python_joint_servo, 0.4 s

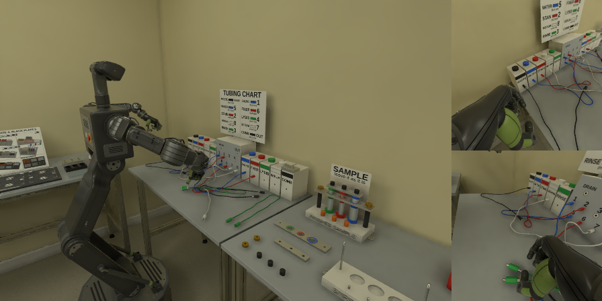R joints 57 74 -85 111 110 -37 -19, 352 -217 888, -32 30 -90, 73 69 -3, 13, tips 17 27 106, 18 66 107, 6 43 74, -10 40 66, -21 39 60. L joints 38 91 -37 102 120 -55 -4, 423 374 1069, -11 -43 -90, -97 26 0, 17, tips 17 -24 106, 17 -69 108, 6 -44 74, -10 -40 66, -22 -39 59. Torso joints 472. Base. Camera -274 -1339 1445, 60 75 -28, 78 -62 -1
right.servo_j([0.996, 1.296, -1.492, 1.945, 1.914, -0.649, -0.326])
right.gripper.move(0.013)
right.move_thumb(0.017, 0.027, 0.106)
right.move_index(0.018, 0.066, 0.107)
right.move_middle(0.006, 0.043, 0.074)
right.move_ring(-0.010, 0.040, 0.066)
right.move_little(-0.021, 0.039, 0.060)
left.servo_j([0.660, 1.595, -0.651, 1.788, 2.087, -0.954, -0.064])
left.gripper.move(0.017)
left.move_thumb(0.017, -0.024, 0.106)
left.move_index(0.017, -0.069, 0.108)
left.move_middle(0.006, -0.044, 0.074)
left.move_ring(-0.010, -0.040, 0.066)
left.move_little(-0.022, -0.039, 0.059)
torso.move(0.472)
base.move(0.000, 0.000, 0.000)

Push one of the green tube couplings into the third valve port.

right.servo_j([1.051, 1.213, -1.596, 1.945, 1.732, -0.659, -0.093])
right.gripper.move(0.008)
right.move_thumb(0.017, 0.030, 0.105)
right.move_index(0.019, 0.061, 0.106)
right.move_middle(0.006, 0.043, 0.073)
right.move_ring(-0.010, 0.040, 0.065)
right.move_little(-0.021, 0.039, 0.058)
left.servo_j([0.660, 1.598, -0.651, 1.790, 2.088, -0.952, -0.064])
left.move_index(0.016, -0.070, 0.108)
left.move_middle(0.006, -0.043, 0.074)
left.move_little(-0.022, -0.040, 0.059)
